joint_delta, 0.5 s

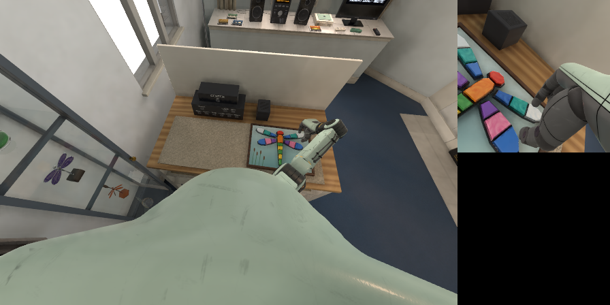R joints 41 38 59 29 -73 -53, 668 -372 94, 0 0 -100, 99 15 0, 28, tips 19 24 149, 19 88 150, 8 54 85, -13 48 78. Torso joints 685. Camera 94 7 866, 47 5 -88, 12 -99 0

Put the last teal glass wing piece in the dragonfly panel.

R598442719486356576519t500487500i500512500m500499504r500500501
